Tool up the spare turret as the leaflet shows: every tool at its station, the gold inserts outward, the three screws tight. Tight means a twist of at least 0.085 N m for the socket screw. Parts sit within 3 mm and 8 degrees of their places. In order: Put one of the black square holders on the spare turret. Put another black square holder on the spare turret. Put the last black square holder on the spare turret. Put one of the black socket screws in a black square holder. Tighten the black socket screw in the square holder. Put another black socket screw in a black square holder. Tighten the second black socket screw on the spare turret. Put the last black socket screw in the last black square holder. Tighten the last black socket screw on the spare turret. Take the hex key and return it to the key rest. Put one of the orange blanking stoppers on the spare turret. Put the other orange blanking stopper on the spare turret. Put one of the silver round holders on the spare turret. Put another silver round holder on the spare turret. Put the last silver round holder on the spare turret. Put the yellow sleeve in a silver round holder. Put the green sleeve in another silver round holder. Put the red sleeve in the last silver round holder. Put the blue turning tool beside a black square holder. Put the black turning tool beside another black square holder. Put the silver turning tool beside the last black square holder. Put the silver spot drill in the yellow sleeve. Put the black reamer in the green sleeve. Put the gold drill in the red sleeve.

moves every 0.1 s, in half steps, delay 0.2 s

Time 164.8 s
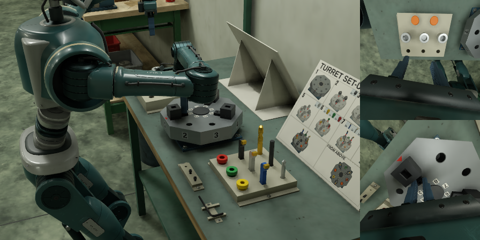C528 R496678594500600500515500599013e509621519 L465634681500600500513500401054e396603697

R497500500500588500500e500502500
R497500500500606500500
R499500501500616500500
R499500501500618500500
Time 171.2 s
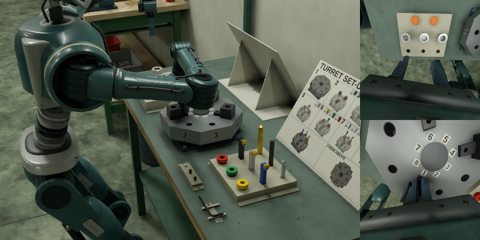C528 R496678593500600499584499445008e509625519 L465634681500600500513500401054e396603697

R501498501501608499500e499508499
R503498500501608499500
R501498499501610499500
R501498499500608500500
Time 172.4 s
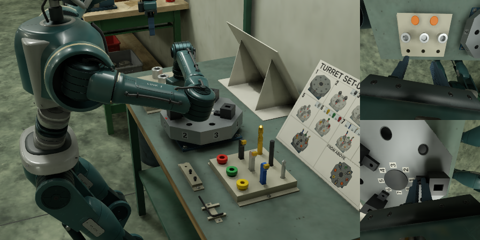C528 R496678593500600500414500449008e506634520 L465634681500600500513500401054e396603697

R500500500500500500514
R500500500500500500506
hold
hold
hold
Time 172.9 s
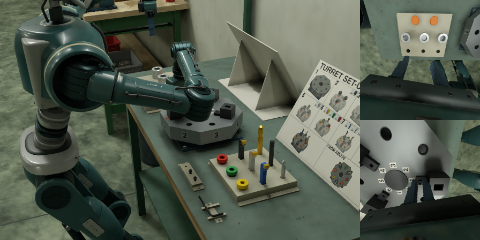C528 R496678593500600500414500449014e506634520 L465634681500600500513500401054e396604697

hold
R499486499
R499470499500500500512
R499440496
R499418487500496500500e514442497
R492400466499490501500e520406472
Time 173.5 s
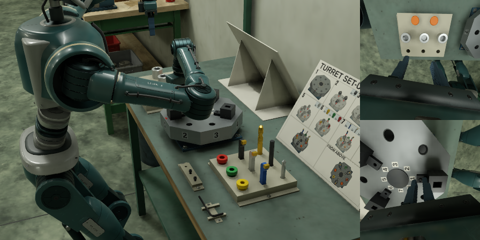C528 R497674593500600500414500449017e507633520 L466634681500600500513500401054e396604697

R499410441499486499500e515394447
R506442417500478500500e506422414
R507478397500472503500e494470390
R507510386500470503500
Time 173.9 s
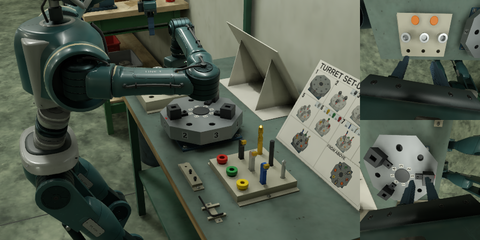C528 R496655584501600500418501442026e510616514 L465634681500600500513500401054e396604697

R505532384499470501500
R505548390499470501500
R507556391500472500500
R507566394499474499500
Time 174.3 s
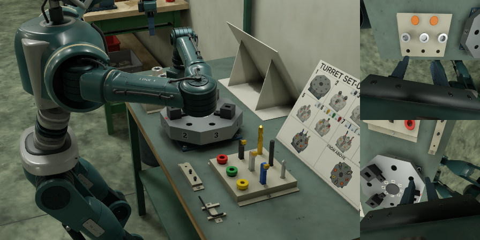C528 R498659560500600500433500426026e507614489 L465634681500600500513500401054e396604697

R506572403497476500500
R506582414499478501500
R506592425500480500500
R503590448500486500500
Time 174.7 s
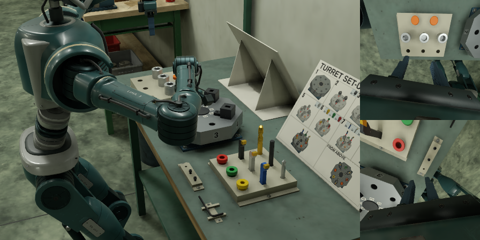C528 R499673538500600500449500414026e494619465 L465634681500600500513500401054e396604697

R501584469499492499500
R500562489499496499500
R502540496
R500518500
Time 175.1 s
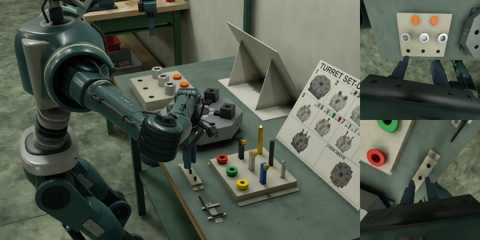C528 R500692528500600500457500410026e485623456 L465634681500600500513500401054e396604697

R500506500
hold
hold
R500500503500500500474
hold
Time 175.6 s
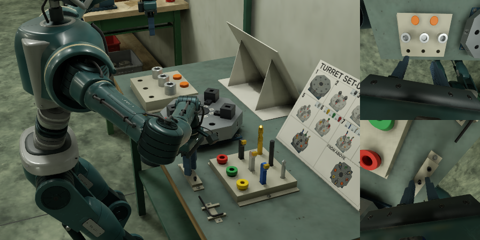C528 R500696528500600500457500410026e485625456 L465634681500600500513500401054e396604697

hold
hold
hold
hold
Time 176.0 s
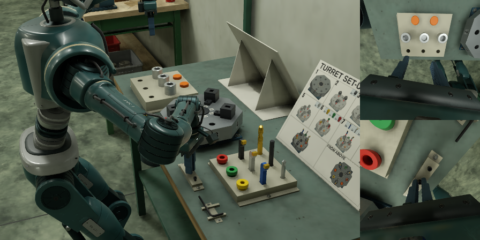C528 R500696528500600500457500410009e485625456 L465634681500600500513500401054e396604697

hold
R500484500
R501466504
R504444521500490500500
R509428544500476500500
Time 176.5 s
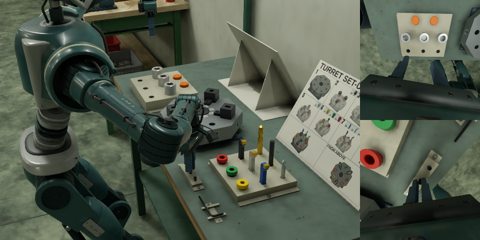C528 R500694528500600500457500410008e485625456 L465634681500600500513500401054e396604697

R517426575500460500500
R522436601500446500500e573490591
R523450617499438501500
R524458624500434500500
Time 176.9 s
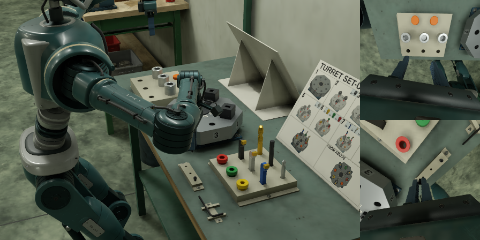C528 R502679540500600500478500402008e492623463 L465634681500600500513500401054e396604697

R525468625500434500500
R527472627501432499500
R527476627501432499500
R527478627501432499500e516478623
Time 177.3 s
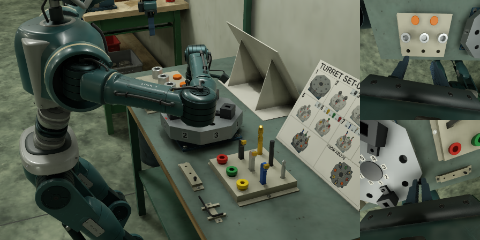C528 R508671567500600499528499404008e506621489 L465634681500600500513500401054e396604697

R527484629503432500500
R528492628503434500500
R527508615501438499500
R523522594500448497500
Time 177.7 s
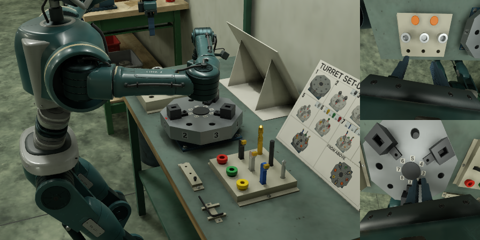C528 R513666595499600499571500430008e510618517 L465634681500600500513500401054e396604697

R516530560501468499500
R508532528503486497500
R506522506
hold
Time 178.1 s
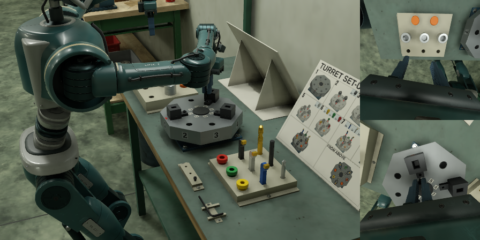C528 R517671612500600499590500456008e505618538 L465634681500600500513500401054e396604697

R501500499500500500500
hold
R500502500
R500508500
R501514499
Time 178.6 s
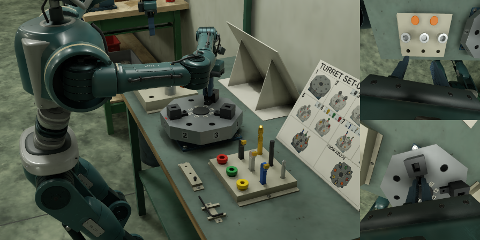C528 R518672613500600500590500457008e505619539 L465634681500600500513500401054e396604697

R501516499
R501518499
R500518500
R500514500
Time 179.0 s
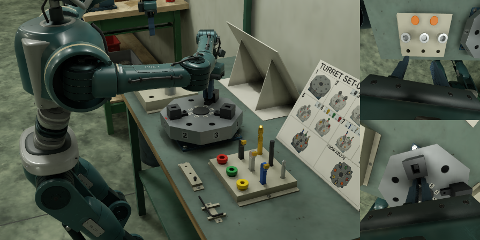C528 R518675613500600500590500457008e505621538 L465634681500600500513500401054e396604697

R500508500
hold
hold
R500504500500524500500
R500504500500554500500e500498497
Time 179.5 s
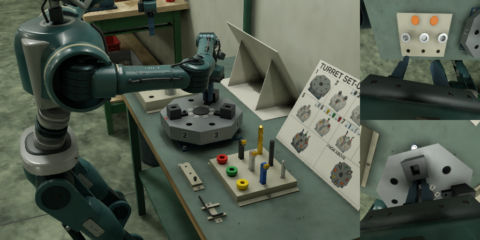C528 R518677612501600500590500457008e505622538 L465634681500600500513500401054e396604697

R500504500500580500500
R501504499500600500500
R500504500501608501500
R500502500500612500500e499506499
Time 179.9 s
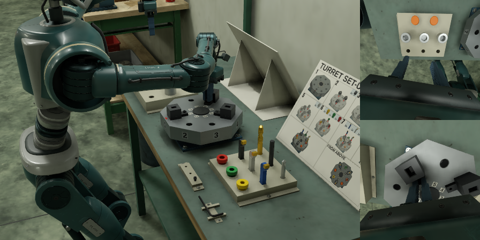C528 R518677612501600500570499428008e505622539 L465634681500600500513500401054e396604697

R500502500500612500500
R500502500500610500500
R500502500500610500500e499506499
R500502500500610500500
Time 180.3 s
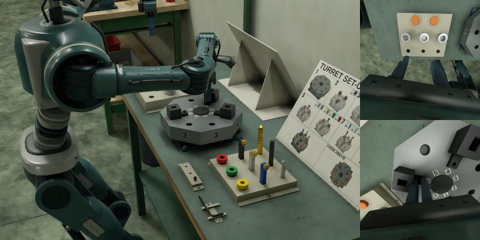C528 R517677612500600500496500400008e504624539 L465634681500600500513500401054e396604697

R500500500500610500500
R500500500500606500500e499506499
R500500500500588500500
R500500500500566500500
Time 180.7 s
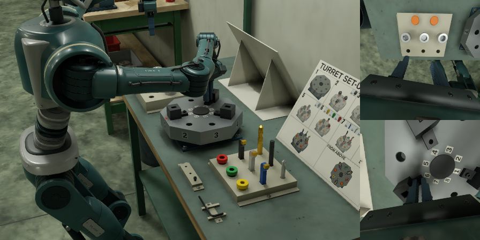C528 R517677612500600500424500435008e504625539 L465634681500600500513500401054e396604697

R500500500500538500500
hold
hold
R500500500500474500514
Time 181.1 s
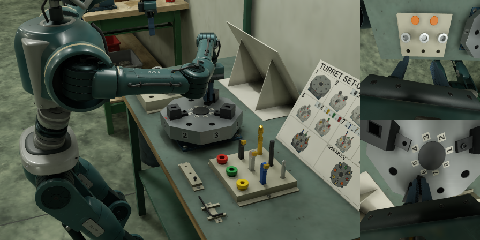C528 R517677612500600500402500480008e504626539 L465634681500600500513500401054e396604697

R500500500500444500505
R500500500500416500500
R500498500501398501500e504486499
R499500501501388501500
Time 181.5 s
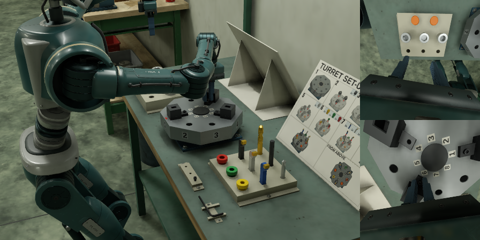C528 R517677612500600500408500462013e504626539 L465634681500600500513500401054e396604697

R499500501500386500500
R500500500500386500500
R500500500500386500500e501490499
R500500500500386500500
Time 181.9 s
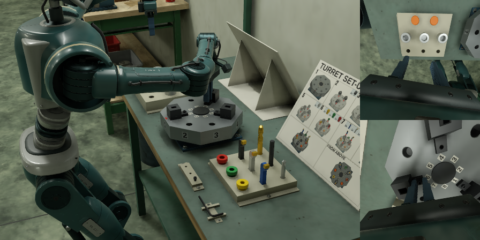C528 R517677612500600500463500407013e504624538 L465634681500600500513500401054e396604697

R499500501500386500500
R499500501500386500500
R500500500500386500500e501490499
R500500500500386500500
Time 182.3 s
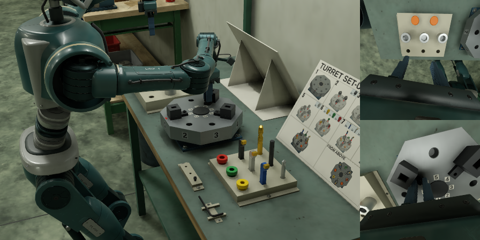C528 R517677612500600500546500411013e505623538 L465634681500600500513500401054e396604697

R500500500500386500500
R500500500500388500500
R500500500500388500500e501490501
R500500500500386500500
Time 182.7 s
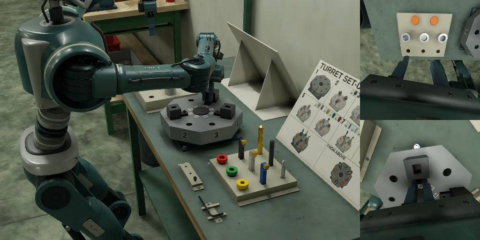C528 R517677612500600500597500476013e505622538 L465634681500600500513500401054e396604697

R500500500500384500500
R500500500500386500500
R500500503500386500500e500492503
R500500500500388500500
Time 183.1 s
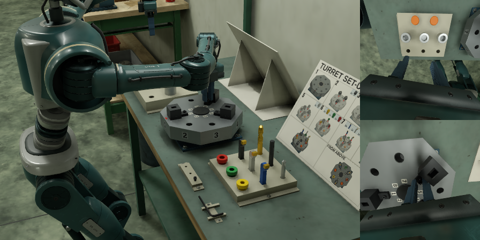C528 R518677612500600500582500557013e505620538 L465634681500600500513500401054e396604697

R500500500500386500500
R500500500500386500500
R499500501500388500500e500492497
R497500503501406501500
